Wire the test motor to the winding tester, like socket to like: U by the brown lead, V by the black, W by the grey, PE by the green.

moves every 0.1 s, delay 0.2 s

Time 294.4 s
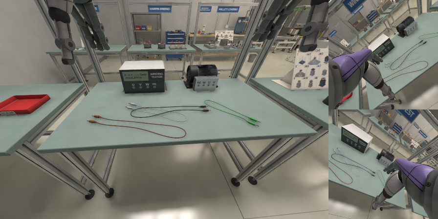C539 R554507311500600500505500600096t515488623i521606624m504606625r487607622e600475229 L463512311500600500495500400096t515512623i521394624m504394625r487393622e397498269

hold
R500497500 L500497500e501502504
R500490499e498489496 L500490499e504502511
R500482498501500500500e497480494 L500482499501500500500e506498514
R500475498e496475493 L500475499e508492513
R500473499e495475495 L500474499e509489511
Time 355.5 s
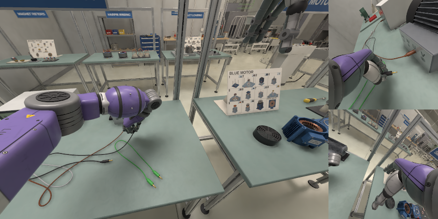C539 R555509319500600500505500600096t515488623i521606624m504606625r487607622e597473234 L460615347499600505597500525006t513462623i524443626m506439623r490457556e434546302

L501521496
L500519498
L500511499t505492498i498509497m499502499
hold
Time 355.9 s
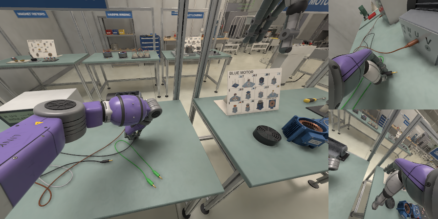C539 R555509319500600500505500600096t515488623i521606624m504606625r487607622e597473234 L461625344499600505597500525006t513462623i524443626m506439623r490457556e435551301

Lt503491497i498508497m500501500
L500500500
hold
L500499500t503495498i499505498m500499500r500501502
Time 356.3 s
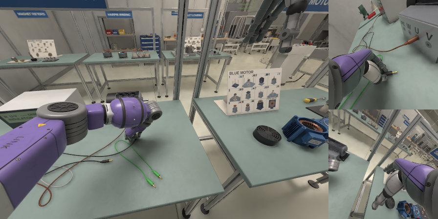C539 R555509319500600500505500600096t515488623i521606624m504606625r487607622e597473234 L461626344499600505597500525006t513462623i524443626m506439623r490457556e435553301

L500496500t502504500i500497499m500497501r500501505
L500490500t502510502i500492500m500496502r500503509e498491502
L500484499500501500500t502510502i500492500m500496502
L499479496500504500500r500501505
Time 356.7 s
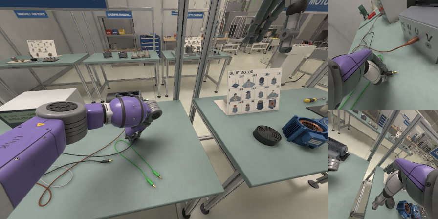C539 R555509319500600500505500600096t515488623i521606624m504606625r487607622e597473234 L461625344499600505597500525009t514464623i524441625m506437624r490458559e435552301

L498478492500508500500t500503500i500498500
L497481489500516500500
L497485488499521500500
L497489489499519501500
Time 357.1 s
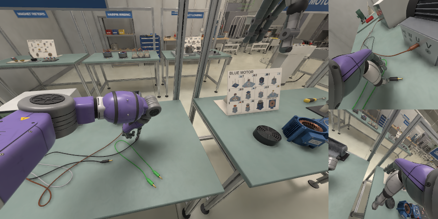C539 R555509319500600500505500600096t515488623i521606624m504606625r487607622e597473234 L460616342500600506599500515023t515472625i524434626m506434625r490460566e430547301

L498492491500514500500
L499495493500508500500
L499497497500503500500
L500499499499501500500
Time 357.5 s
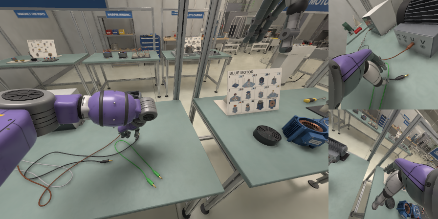C539 R555509319500600500505500600096t515488623i521606624m504606625r487607622e597473234 L459612337501600506599500489023t515472624i524434626m506434625r490460566e422542299

hold
L500500499500500500500
hold
hold
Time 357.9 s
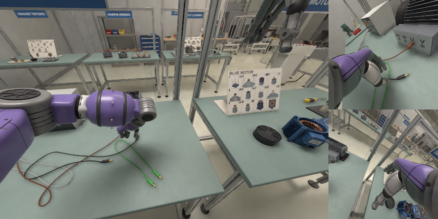C539 R555509319500600500505500600096t515488623i521606624m504606625r487607622e597473234 L459611336501600505599500487023t515472624i524434626m506434625r490460566e421542299

hold
L500500500500506500500e499495500
L501500499500510500500
L501499499500508500500
L501500499500505500500
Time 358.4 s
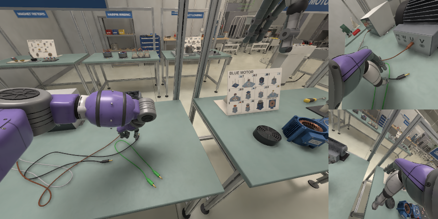C539 R555509319500600500505500600096t515488623i521606624m504606625r487607622e597473234 L459611336501600505599500484023t515472624i524434626m506434625r490460566e421541298

L500500500500503500500
L500500500
hold
hold
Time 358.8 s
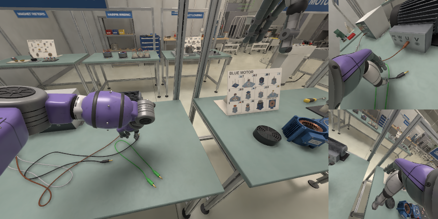C539 R555509319500600500505500600096t515488623i521606624m504606625r487607622e597473234 L459611336501600505597500475023t515472624i524434626m506434625r490460566e419540298

hold
L502509508
L504519515500499500500
L504525517
L504527515
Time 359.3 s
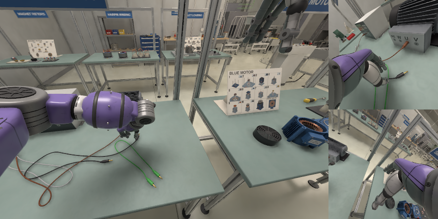C539 R555509319500600500505500600096t515488623i521606624m504606625r487607622e597473234 L460613337501600505597500475023t515472624i524434626m506434625r490460566e420541299

L502525509
L501519503e507508501
L500511501
L500505500
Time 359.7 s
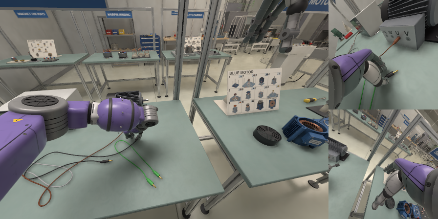C539 R555509319500600500505500600096t515488623i521606624m504606625r487607622e597473234 L461624343501600504597500476023t515472624i524434626m506434625r490460566e426548300

L500502500
L500501500
hold
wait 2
L500501500t500495500i500505500m500505500
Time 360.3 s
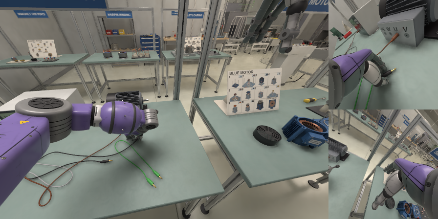C539 R555509319500600500505500600096t515488623i521606624m504606625r487607622e597473234 L462627344501600505597500475023t515472624i524434626m506434625r490460566e427549300

hold
Lt500495500i500506500m500505500
Lt500496500i500506500m500505500
Lt500496500i500506500m500504500
Lt500496500i500506500m500505500
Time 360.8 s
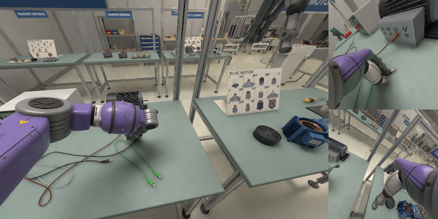C539 R555509319500600500505500600096t515488623i521606624m504606625r487607622e597473234 L462627344501600505597500475013t515468624i524440626m506439625r490460566e427549300

Lt500500499i500501499m500505500
L500502500t500500499m500505500
Lt500494499i499505499m500500499
Lt501488497i499507499m500500499r500500498
